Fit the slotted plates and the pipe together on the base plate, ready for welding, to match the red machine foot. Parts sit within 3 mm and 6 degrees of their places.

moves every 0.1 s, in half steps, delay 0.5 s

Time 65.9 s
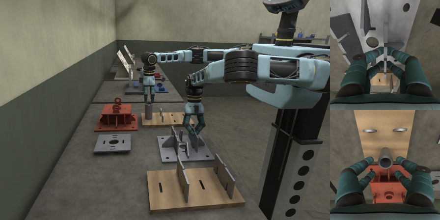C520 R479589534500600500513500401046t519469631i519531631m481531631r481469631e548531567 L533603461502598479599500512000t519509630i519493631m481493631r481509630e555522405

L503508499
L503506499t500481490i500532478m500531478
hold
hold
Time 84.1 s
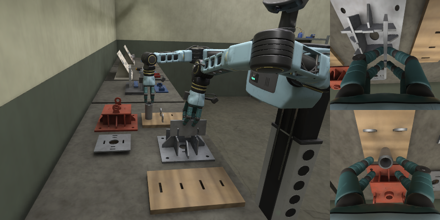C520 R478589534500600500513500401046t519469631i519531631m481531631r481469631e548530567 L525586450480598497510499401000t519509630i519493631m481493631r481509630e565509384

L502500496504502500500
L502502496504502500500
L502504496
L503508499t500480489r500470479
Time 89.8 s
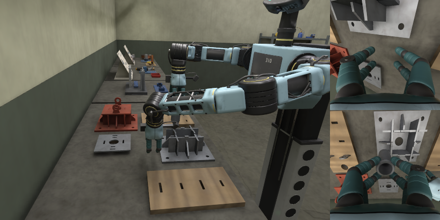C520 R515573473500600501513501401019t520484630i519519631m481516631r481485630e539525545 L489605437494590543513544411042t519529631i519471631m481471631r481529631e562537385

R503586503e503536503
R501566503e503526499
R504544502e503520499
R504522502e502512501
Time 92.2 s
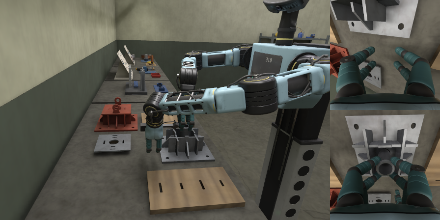C520 R523596460500600500513500401019t520484630i519519631m481516631r481485630e538535535 L489605437494590543513544411042t519529631i519471631m481471631r481529631e562536385

R502508501i502466481m502467481r502530483
R502510501i502466481m502467481r502530482
R504508502i502466481m502467481r502530482
R504504502i502466481m502467481r502530482
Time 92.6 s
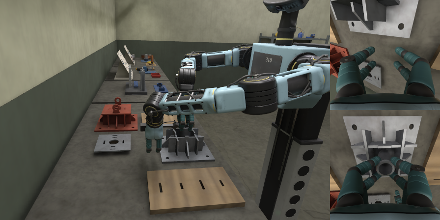C520 R523596460502600496513496401019t520484630i519519631m481516631r481485630e538536537 L489605437494590543513544411042t519529631i519471631m481471631r481529631e562536385

Ri502466481m502467481r502530483
Ri502466481m502467481r502530483
Ri502466481m502467481r502530482
Ri502466481m502467481r502530482
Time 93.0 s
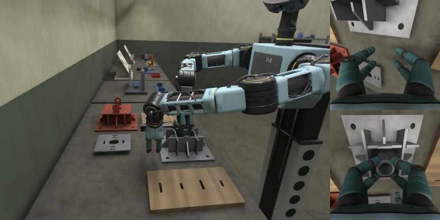C520 R523598460502600496513496401019t520484630i519519631m481516631r481485630e539537537 L489605437494590543513544411042t519529631i519471631m481471631r481529631e562536385

Ri502466481m502467481r502530482
R504504502t499511496i501482493m501482493r501516493
R504502502t500500501i500500501m500499500r500500501
R504500502t500498500i500502500m500502500r500498500
Rt500496500i500504500m500504500r500496500
R504496502t499490499i500510499m500511499r500489499
R502488501t499488500i500511499m500512499r500487500
R498476504t499492500i500507499m500510499
R490466507496500500500i500501500m500504500r500495501
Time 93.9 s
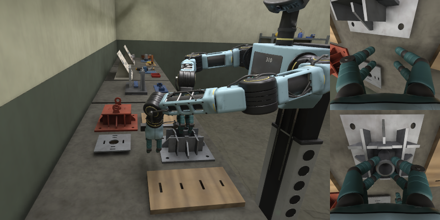C520 R523599460502600496513496401022t520482631i519521631m481518631r481484631e539537537 L489605437494590543513544411042t519529631i519471631m481471631r481529631e562536385

R472464513491500500500m500500501
R445472523483498499500r500500501
R419488533475498497500m500499500r500501500
R399506541469500496500e508512544
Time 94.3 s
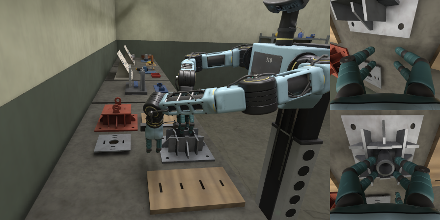C520 R523598460502600496513496401042t519472631i519530631m481528631r481473630e539537537 L489605437494590543513544411042t519529631i519471631m481471631r481529631e562536385

R389520545466500497500
R386530546465500499500
R394540543467500500500
R409548539471500500500
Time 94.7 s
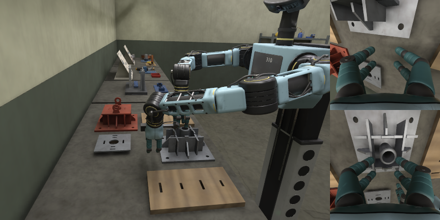C520 R516592462503599489513489402043t519471631i519530631m481530631r481470631e539536540 L489605437494590543513544411042t519529631i519471631m481471631r481529631e562536385

R433548531479500501500
R458542520487502500500
R479528508493502501500
R494514504
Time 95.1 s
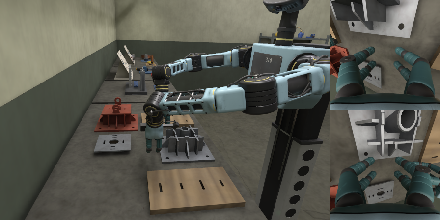C520 R497596469506595469513469406042t519471631i519529631m481529631r481471631e540539547 L489605437494590543513544411042t519529631i519471631m481471631r481529631e562536385

hold
hold
hold
B502499500
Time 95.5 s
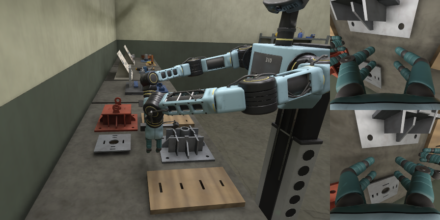C520 R485604474507590458513457411042t519471631i519529631m481529631r481471631e541545545 L489605437494590543513544411042t519529631i519471631m481471631r481529631e562536385

B510497500
B520495500
R496502500 B529492500
B537490500
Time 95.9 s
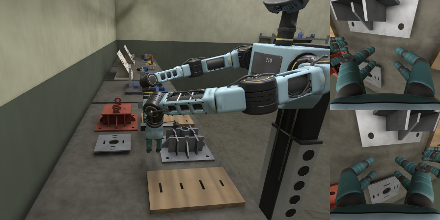C520 R484605474507590457513457411042t519471631i519529631m481529631r481471631e541546544 L489605437494590543513544411042t519529631i519471631m481471631r481529631e562536385

B542489500
B544488499
B544488499
B542489500
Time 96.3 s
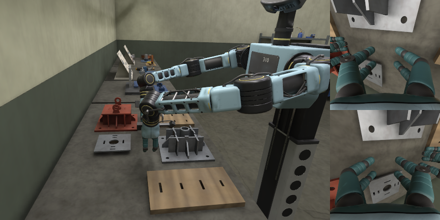C520 R479604475506590457513457411042t519471631i519529631m481529631r481471631e537546544 L484605437493590543512544411042t519529631i519471631m481471631r481529631e558536386

B536490500
B529492500
B520495500
B510497500
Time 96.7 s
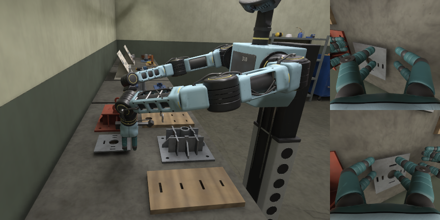C520 R459605477506590457512457411042t519471631i519529631m481529631r481471631e519546547 L464605440494590543513544411042t519529631i519471631m481471631r481529631e539536388

hold
hold
hold
hold
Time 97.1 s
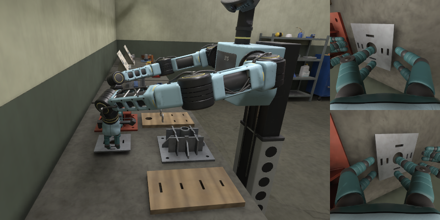C520 R443605479507590457512457411042t519471631i519529631m481529631r481471631e502546549 L448605442494590543513544411042t519529631i519471631m481471631r481529631e523536390

hold
hold
hold
hold
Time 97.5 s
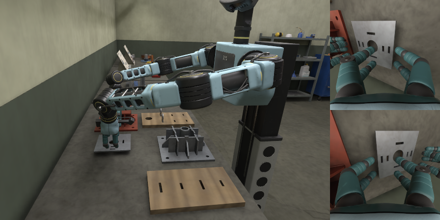C520 R443604479506590457513457411042t519471631i519529631m481529631r481471631e500546550 L448605442494590543512544411042t519529631i519471631m481471631r481529631e520536390

hold
hold
R501512494t500502500i500498500m500498500r500502500 L500512504t500499500i500502500m500502500r500498500
R501526487t500503500i500495499m500495499r500505499 L498524508t500498500i500505499m500505499r500495499
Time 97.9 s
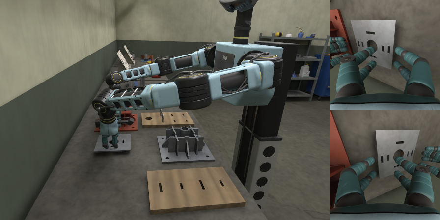C520 R442605479506590457512457411042t519471631i519529631m481529631r481471631e500546549 L447605442494590543512544411042t519529631i519471631m481471631r481529631e520536391

R503540488t500510498i500484496m500484496r500516496 L500538509t500491498i500516496m500515496r500485496
R504546491t500503500i500494499m500494499r500506499 L501546507t500497500i500506499m500505499r500495499
R504544495t500510498i500485496m500485496r500515496 L504544506t500491498i500514496m500514497r500487497
R503534497t500497501i500507502m500507502r500493502 L503534503t500503501i500493502m500493502r500506502
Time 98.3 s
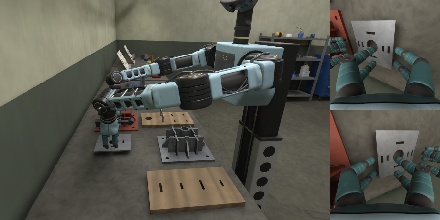C520 R442605479506590457512457411042t519471631i519529631m481529631r481471631e500546549 L447605442494590543512544411041t519529631i519471631m481471631r481529631e520536390

R504520495t500496501 L502520505
R505510494r500488503 L503512508t500505502r500510503
R504504491 L501504512
R503500488r500498501 L500500513r500502500
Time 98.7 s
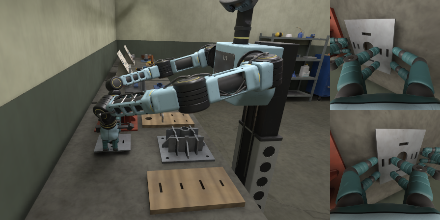C520 R442612477507590457512457411026t519477630i519519629m481519629r481481629e500548546 L447612444494590543512544411026t519523630i519481629m481480629r481520629e519540393

R504498486 L500498513
R504498486 L502496514
R505496489 L502494510
R505492494r500501499 L503492508
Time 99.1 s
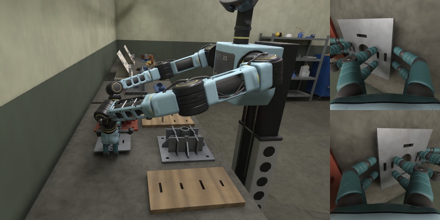C520 R442616476507590457513457411034t519474631i519525631m481525631r481475631e500551544 L447616445494590543512544411034t519526631i519475631m481475631r481525631e519543396

R504488495t500502500 L502490505t500498499r500497500
R505484498t500504499i500496499m500496499r500507498 L505486504t500497499r500496500
R507476499t500508498i500491498m500491498r500513497 L507476503t500495498i500504499m500504499r500495499
R511466501t500512497i500485496m500485496r500520495 L511464505t500491498i500510498m500509498r500489498
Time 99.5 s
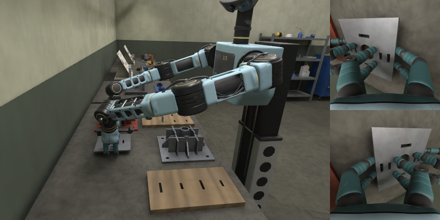C520 R442616474506590457512457411037t519473631i519526631m481526631r481473632e500551542 L446616447494590543513544411037t519527632i519474631m481474631r481528631e519543397

R520454500t500512497i500485496m500485496r500520494 L517452506t500487497i500516496m500515496r500482496e499472484
R529444500t500509498i500492498m500492498r500515496 L527444508t500486497i500515495m500515496r500480495
R542436500t500506499i500499500m500499500r500511497 L539436511t500489498i500507498m500507498r500485496
R555432501t500504499i500503501m500502501r500508498e503474550 L553432514t500493498i500501500m500498501r500490497
